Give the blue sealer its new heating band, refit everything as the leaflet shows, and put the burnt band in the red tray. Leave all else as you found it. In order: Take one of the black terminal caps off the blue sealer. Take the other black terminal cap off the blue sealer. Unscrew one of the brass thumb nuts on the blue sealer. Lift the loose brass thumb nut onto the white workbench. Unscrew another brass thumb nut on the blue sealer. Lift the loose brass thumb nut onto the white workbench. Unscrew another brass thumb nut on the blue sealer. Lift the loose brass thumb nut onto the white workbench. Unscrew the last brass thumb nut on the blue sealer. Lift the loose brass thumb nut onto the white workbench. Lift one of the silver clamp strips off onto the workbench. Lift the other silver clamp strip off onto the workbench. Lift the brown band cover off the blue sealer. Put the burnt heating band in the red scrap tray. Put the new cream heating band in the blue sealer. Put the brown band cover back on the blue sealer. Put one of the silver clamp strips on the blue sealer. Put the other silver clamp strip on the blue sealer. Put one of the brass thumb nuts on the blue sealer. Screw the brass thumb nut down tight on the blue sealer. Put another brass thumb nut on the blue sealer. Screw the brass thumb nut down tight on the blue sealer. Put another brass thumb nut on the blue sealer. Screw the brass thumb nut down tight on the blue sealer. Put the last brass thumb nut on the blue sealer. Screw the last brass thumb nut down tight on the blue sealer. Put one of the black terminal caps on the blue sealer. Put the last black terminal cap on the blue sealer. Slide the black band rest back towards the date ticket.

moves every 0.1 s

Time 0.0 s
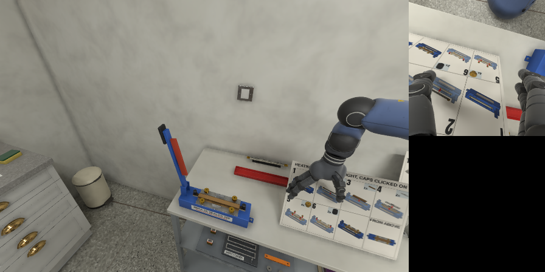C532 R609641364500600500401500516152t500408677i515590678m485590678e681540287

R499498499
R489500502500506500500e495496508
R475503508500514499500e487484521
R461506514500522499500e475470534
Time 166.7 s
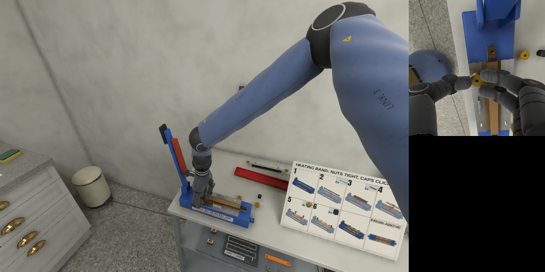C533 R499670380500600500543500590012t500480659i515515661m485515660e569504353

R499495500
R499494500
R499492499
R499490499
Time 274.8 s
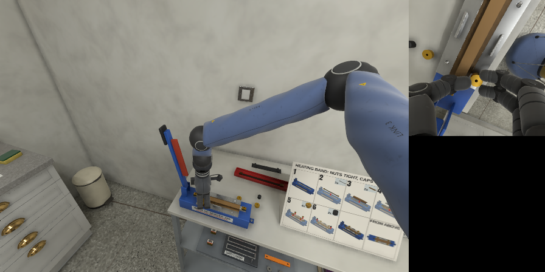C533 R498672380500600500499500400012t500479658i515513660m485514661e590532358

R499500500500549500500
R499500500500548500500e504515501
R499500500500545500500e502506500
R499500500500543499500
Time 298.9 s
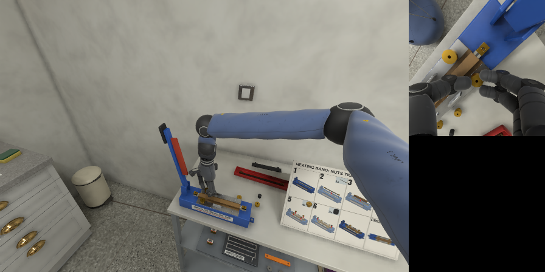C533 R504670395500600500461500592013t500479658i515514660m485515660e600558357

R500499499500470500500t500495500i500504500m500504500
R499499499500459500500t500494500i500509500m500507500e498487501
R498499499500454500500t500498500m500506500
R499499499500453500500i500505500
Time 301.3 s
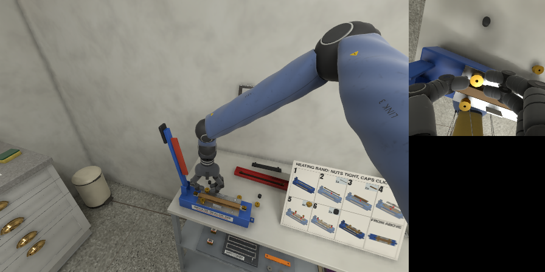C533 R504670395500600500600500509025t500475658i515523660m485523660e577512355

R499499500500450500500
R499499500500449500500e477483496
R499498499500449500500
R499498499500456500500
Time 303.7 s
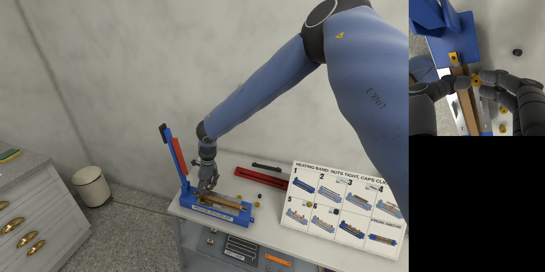C533 R504670395500600500558500582012t500479659i515512661m485514661e566502352

R499499498500544500500
R499500499500551500500
R499500499501552500500
R498500499501552500500
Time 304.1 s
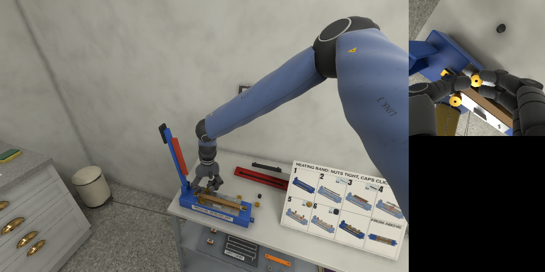C533 R504670395500600500597500523012t500479659i515512662m485514661e576511355

R498500499500551500500
R498500499500550500500e516521504
R498500499500549500500
R498500499500549500500
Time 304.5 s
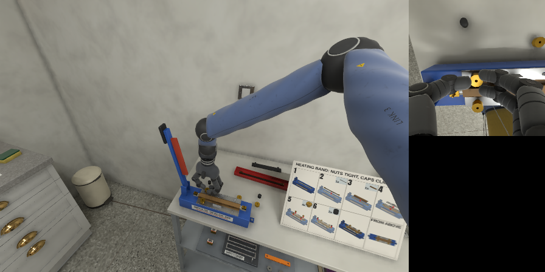C533 R504670395500600500585500448012t500479659i515512662m485515661e584520356

R498500499500549500500
R498500499500549500500e510521503
R498500499500549500500
R498500500501549500500
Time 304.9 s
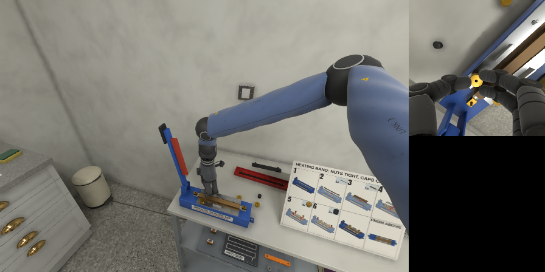C533 R504670395500600500526500404012t500479659i515512662m485514661e590529357

R498500500500548500500e509522502
R498500500500549500500
R498500500500549500500
R499500500500549500500e507520501
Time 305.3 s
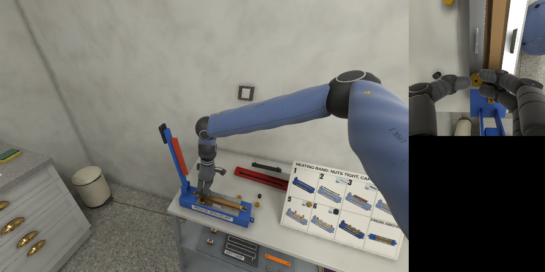C533 R504670395500600500454500411012t500479659i515512662m485514661e595538358

R499500500500549500500
R499500500500549500500
R499500500500549500500e504520501
R499500500500549500500
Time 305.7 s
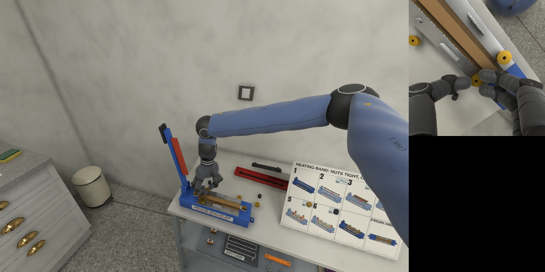C533 R504670395500600500405500468012t500479659i515512662m485515661e597546358

R499500499501548500500
R500500499500547500500e503516499
R500500499500546500500
R500500499500547500500
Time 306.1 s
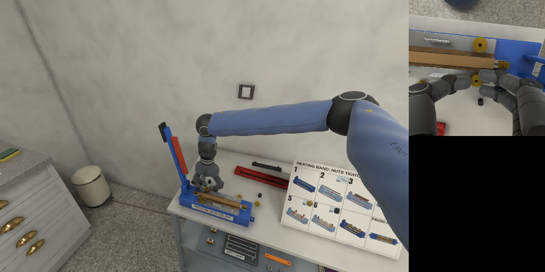C533 R504668395500600500408499540012t500479659i515512662m485515661e600551358

R500500499500547500500e502516500
R500500499500546500500
R500501498500546500500
R500500498500534500500
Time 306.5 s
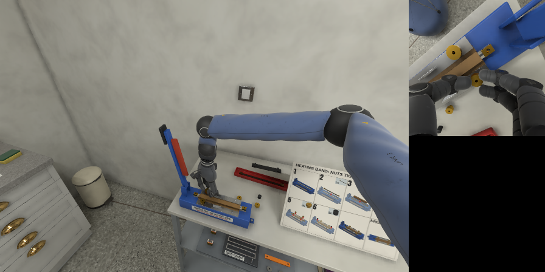C533 R504671395499600500457500591012t500479659i515512662m485515661e601560357

R500500498500514499500
hold
R500500498500500500500
hold
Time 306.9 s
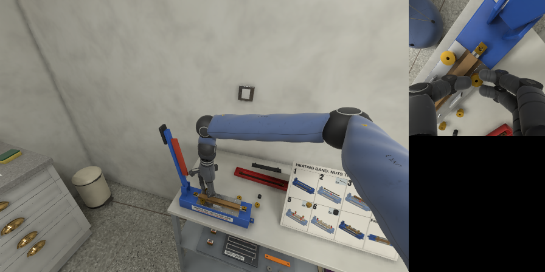C533 R504671395500600500470500595012t500479659i515512662m485515661e601561357

Rt500507496i500493496m500490495
Rt500504498i500496498m500495498e499496501
R500500498500498500500t500499500i500501500m500500501e498490502
R500500498500493500500t500498500i500502500m500502500
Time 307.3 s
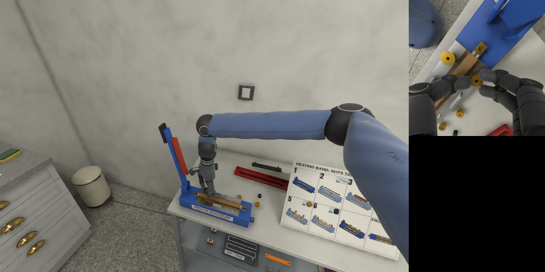C533 R504670395500600500469500595012t500480659i515513662m485515661e601558357

R500501498500487500500t500496500i500503500m500503500
R499500499500476500500t500495500i500504500m500505499e497492500
R499498500500463499500t500494500i500511499m500508499
R499498499500455499500t500498499i500509498m500506499
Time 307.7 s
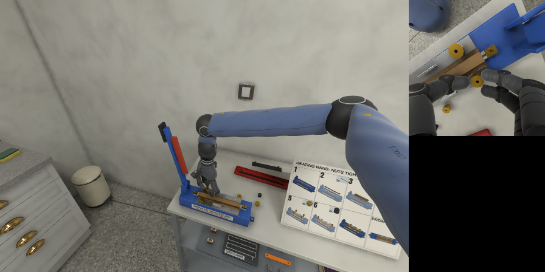C533 R504668395500600500437500578022t500474659i515518662m485520661e599552358

R499497500500453500500t500501500i500506499e497486501
R499499499499453500500t500502500
R499499499500453500500i500499500
R499501499500453500500e495486500
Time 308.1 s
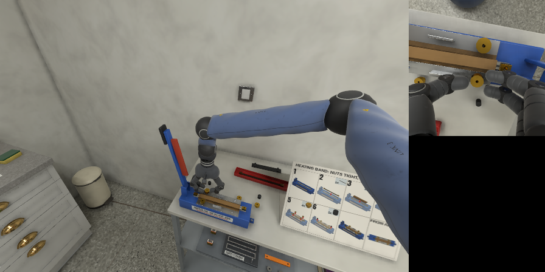C533 R504671395500600500401500515026t500475659i515524661m485523660e598549358

R499498500500453500500
R498498499500453500500
R499498499500453500500e493484500
R500499499500452500500
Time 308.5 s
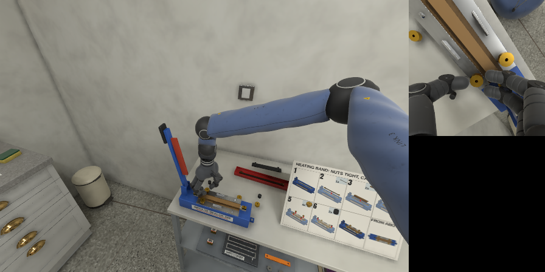C533 R504670395500600500416500445026t500475659i515523660m485523660e595540358

R499498500500452500500
R499499499500452500500e489484500
R499498499500451500500
R499498499500451500500
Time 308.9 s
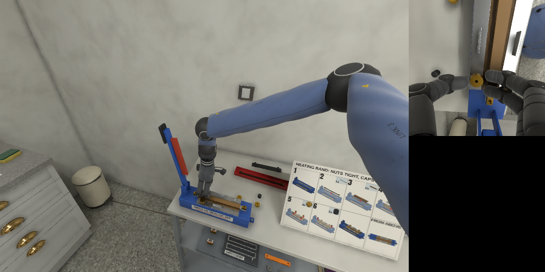C533 R504670395500600500477500403026t500475659i515523660m485523660e591531357

R499499500500451500500e488483499
R499499500500451500500
R499498499500451500500
R500498499500451500500e487482498
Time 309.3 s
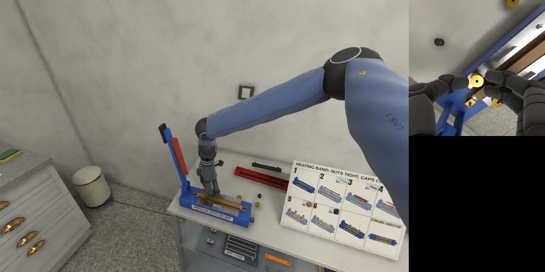C533 R504670395500600500550500414026t500475659i515523660m485523660e586523357

R499499499500451500500
R498498499500451500500
R499498499500451500500e483482497
R499498500500451500500
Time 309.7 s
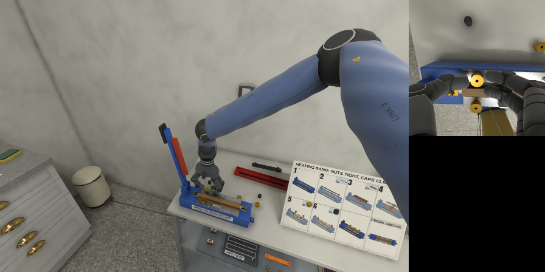C533 R504670395500600500596500472026t500475659i515523660m485523660e578514355

R499499499500451500500
R499499499500450500500
R500498500500449500500e479481495
R499498500500448500500
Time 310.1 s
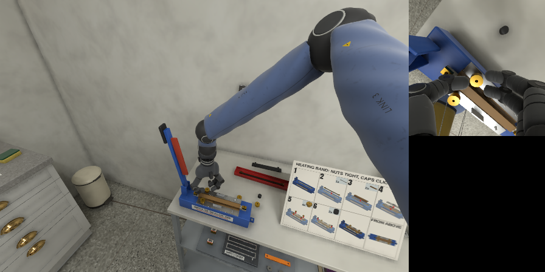C533 R504670395500600500588500548026t500475659i515523660m485523660e569505353

R499498500500450500500
R499499499500467500500
R499499499500488500500
hold
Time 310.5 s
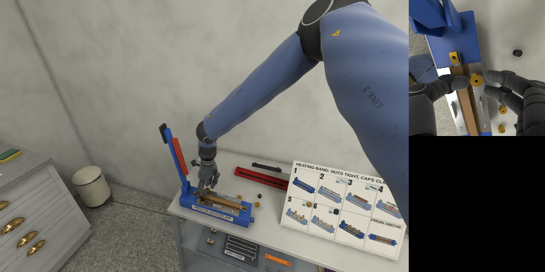C533 R504670395500600500554500584026t500475659i515523660m485523660e563500352

hold
Rt500503500i500497500m500497500
Rt500505500i500495500m500495500
Ri500495500m500495500
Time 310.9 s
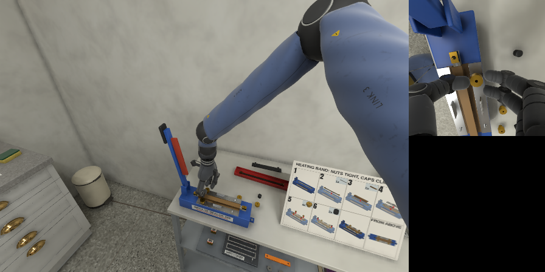C533 R504670395500600500554500584021t500478659i515521660m485521660e563500352

Rt500504500i500495500m500495500
Rt500498500i500495500m500495500
Ri500495500m500495500
Ri500495500m500495500
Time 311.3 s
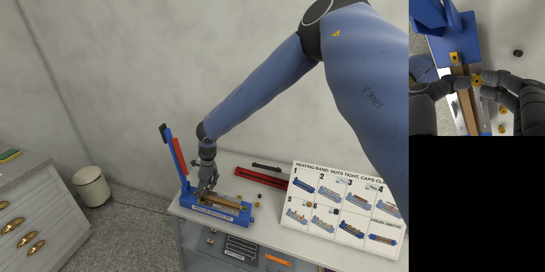C533 R504670395500600500554500584015t500479659i515516660m485516660e563500352

Ri500495500m500499500
Ri500495499
Ri500494499
Rt500504499i500498499m500498499
Rt500506498i500497498m500495498
Rt500508496i500495496m500493496
Rt500508496i500494496m500492496
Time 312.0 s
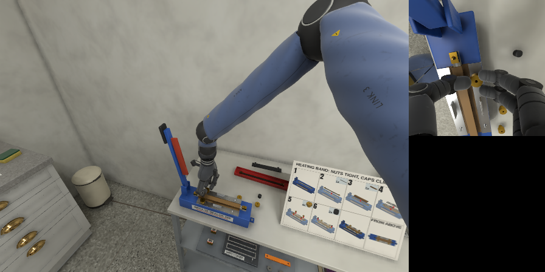C533 R504670395500600500554500584012t500479659i515512661m485515661e563500352

R499499499500501500500t500509496i500493496m500491496
R499499499500517500500
R499499498500537500500t500508496e524520507
R500499498500547500500t500507497i500494496m500492496
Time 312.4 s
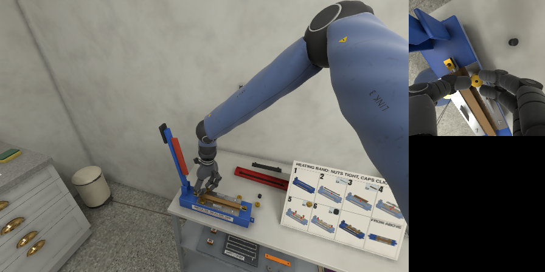C533 R504670395500600500581500559012t500479659i515512661m485515661e568504353

R500499498500550500500i500493496m500491496
R499499498501552500500t500508495i500492495m500490495
R499500498501552500500
R498500498500551500500e517523505
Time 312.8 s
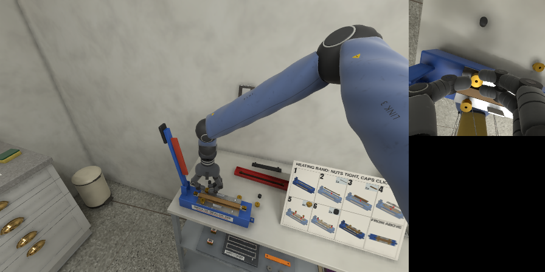C533 R504670395500600500599500484012t500479659i515512661m485515661e579513355

R498499498500549500500t500508496
R498499498500549500500
R498499499500549500500e514523504
R498500499500549500500
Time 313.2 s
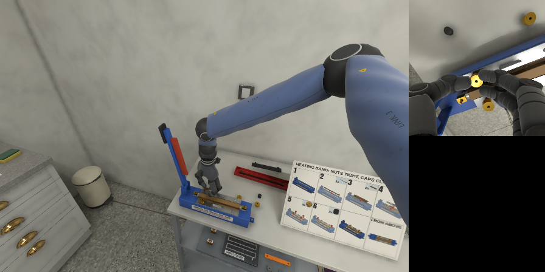C533 R504670395500600500561500421012t500479659i515512661m485515661e585522356

R498500499500550500500e511522503
R498499499500549500500
R498500499500549500500
R498500500500549500500
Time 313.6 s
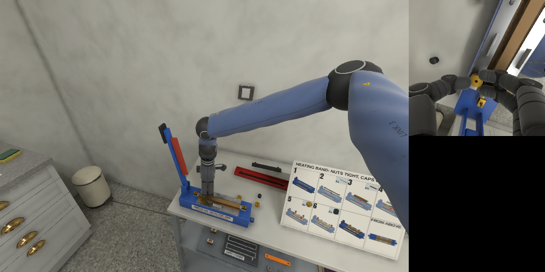C533 R504670395500600500490500400012t500479659i515512661m485515661e591531357

R498500500500549500500e507520502
R498500500500549500500
R498500500500549499500
R498500500500550499500e507520501
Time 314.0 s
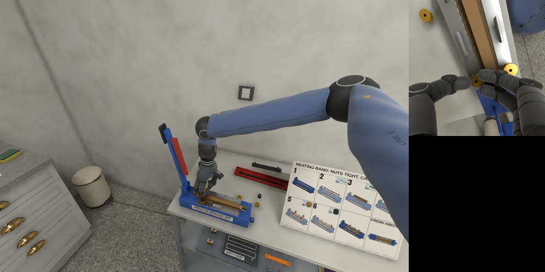C533 R504670395500600500425500434012t500479659i515511661m485515661e595540358

R499500500501549500500
R499500500500549500500
R499500500500549500500e506517500
R499500500500549500500
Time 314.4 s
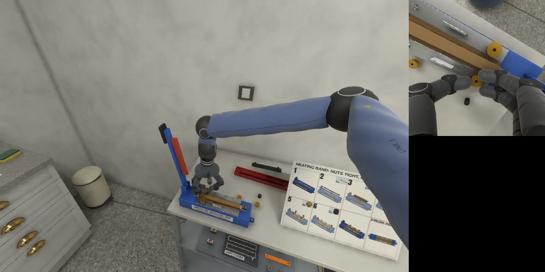C533 R504670395500600500400500503012t500479659i515511661m485515661e598547358

R499500500500549500500
R500500500500548500500e504517500
R500500499500548500500i500494496
R500500500500548500500
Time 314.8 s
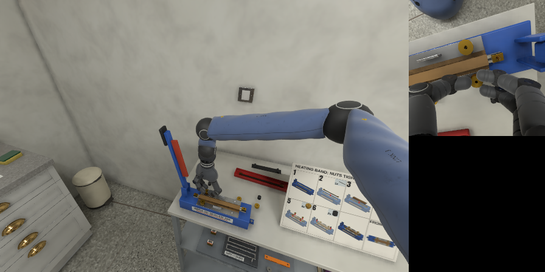C533 R504673395500600500428500570009t500480659i515508659m485516662e600556358

R501500500500547500500i500497498e504515500
R501499500500541499500i500499499m500488493
R501499500500523499500
R501499500500507500500
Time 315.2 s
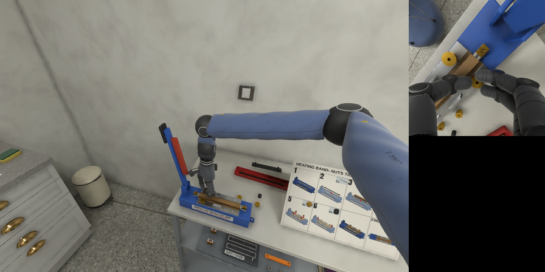C533 R504670395500600500468500595009t500481658i515506659m485517662e600558358

Ri500502501
hold
R502499500500505500500e501497500
R501499500500518500500
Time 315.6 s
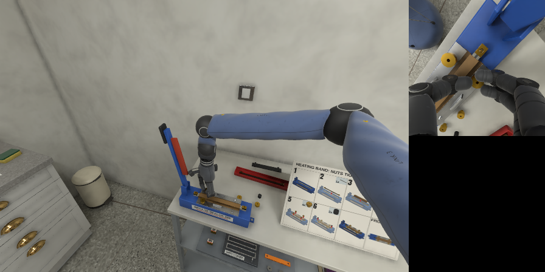C533 R503670395500600500474500597008t500481658i515506659m485518662e600558357

R502499500500525500500
R502499500500516500500
Re491466502
Ri500505502
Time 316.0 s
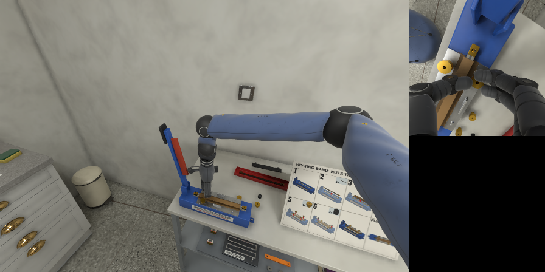C533 R503670395500600500493500600008t500481658i515505658m485518662e601560357

hold
Rt500504498i500503502m500491495
R502498500t500501499i500501500m500498499
Rt500499500m500501500
Rt500497500i500503500m500503500e488453503
Rt500496500i500505500m500504500e488453503
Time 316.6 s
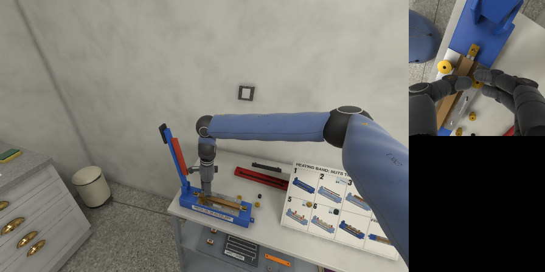C533 R503670395500600500493500600009t500480658i515505658m485519662e601560357

Rt500494500i500509500m500506500e488453503
Rt500493500i500519501m500507499e488453503
Rt500497500i500523501m500503498e488453503
Ri500521501
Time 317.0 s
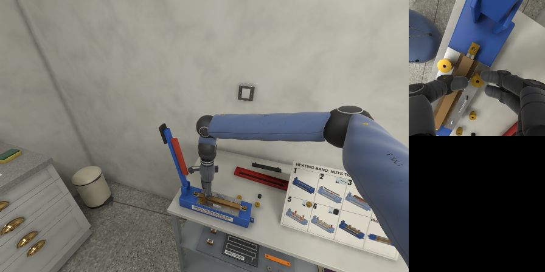C533 R504670395500600500494500600027t500473658i515519658m485526661e601560357

Ri500511501e487454503
Ri500500501
Ri500495501
hold
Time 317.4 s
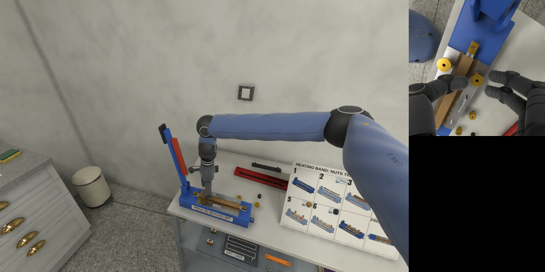C533 R504670395500600500493500600030t500474658i515527660m485525660e601560357

hold
R499496499500498500500
R501489499500492500500
R506485498500483500500
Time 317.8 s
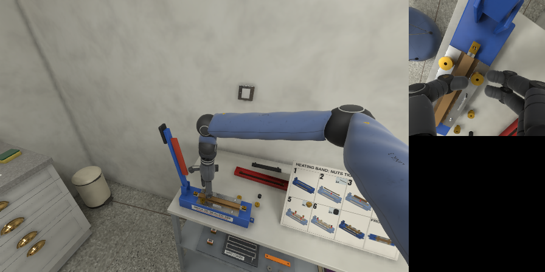C533 R504668395500600500488500599029t500474658i515525660m485525660e601558357

R518488497500469499500e502429495
R529493496500458499500e504419492
R539493495500450500500e516439487
R540495494500452500500
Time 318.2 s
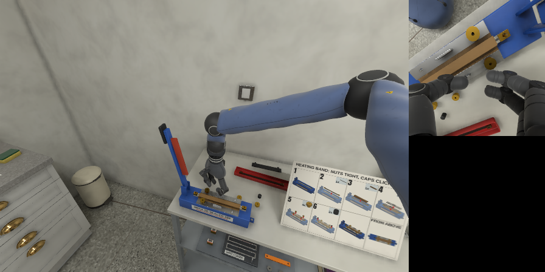C533 R516665393500600501436500577028t500474658i515525660m485525660e606534354

R537499494499457500500e530494487
R533498496499460500500
R531500495499460500500
R531499495500459499500
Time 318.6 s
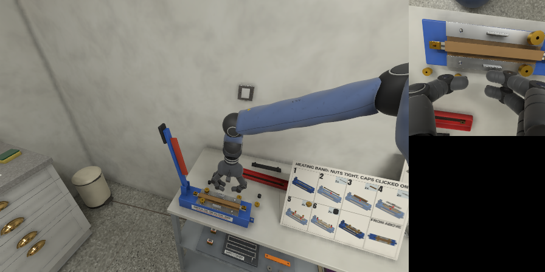C533 R530665391499600500403499523028t500474658i515525660m485525660e617530348

R533498494500459499500e519485487
R534498494500458500500e518484486
R534498495500458500500e519485485
R533499495500458499500e516488487
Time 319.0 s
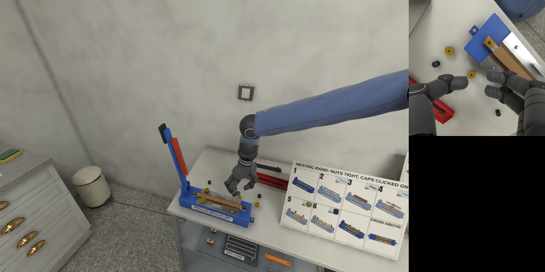C533 R546665389500600500409500459028t500474658i515525660m485525660e626523341

R531500495500458499500e516488487
R529503495499458500500e513491489
R525507496499457500500e509494492
R521512496500456499500e505498496
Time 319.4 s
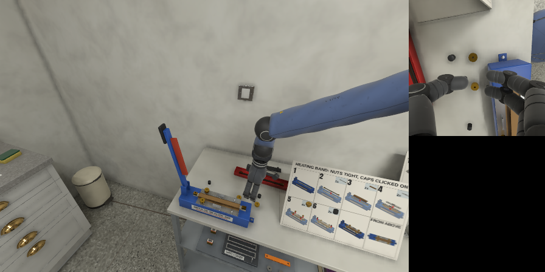C533 R559667387499600500454499411028t500474658i515525660m485525660e631518336

R517517497501455499500e500501500
R512522498500455500500e496503504
R507525498500458500500e501517505
R503525499500463500500e512534503
